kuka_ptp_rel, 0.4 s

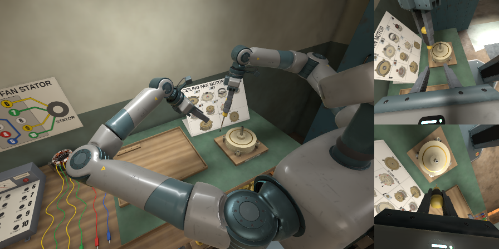R joints 97 31 -78 104 -76 91 27, 572 -73 251, 0 22 -98, -74 65 15, 29. L joints 92 46 -74 112 -67 68 -24, 549 76 277, 0 -65 -76, -100 1 0, 46. Torso joints 650. Base. Camera -31 391 775, 72 -29 -63, -43 -90 -8

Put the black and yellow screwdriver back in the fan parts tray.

R: PTP_REL {A1 -5.54, A2 2.30, A3 5.22, A4 3.14, A5 -1.65, A6 -4.35, A7 -31.74}
R: GRIP(0.0)
